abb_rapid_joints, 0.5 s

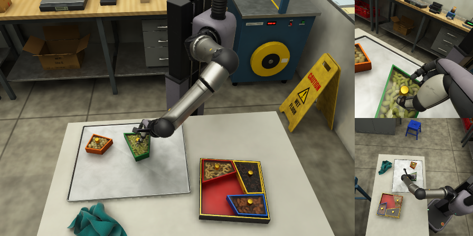R joints 117 26 -66 97 9 -59 156, 91 -553 71, -34 -37 -87, -73 68 -1, 26, tips 13 13 104, 13 66 105, 5 36 63, -9 34 55. Torso joints 730. Base. Camera 660 -978 894, -45 52 -72, 76 65 0
MoveAbsJ [117.2,26.5,-66.3,97.0,9.4,-58.7,156.1], vmax, fine, tool0;
g_MoveTo 25.8;
Set_thumb [12.8,12.8,104.4];
Set_index [12.6,65.9,105.5];
Set_middle [5.1,36.3,62.6];
Set_ring [-8.5,33.9,55.1];
Set_torso [729.6];
Set_base [0.0,0.0,0.0];

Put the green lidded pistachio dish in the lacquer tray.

MoveAbsJ [114.5,28.7,-63.8,95.1,10.2,-57.4,157.2], vmax, fine, tool0;
g_MoveTo 17.5;
Set_thumb [12.8,17.8,104.4];
Set_index [12.6,59.9,105.5];
Set_ring [-8.6,33.8,55.0];
Set_base [0.2,0.1,0.0];
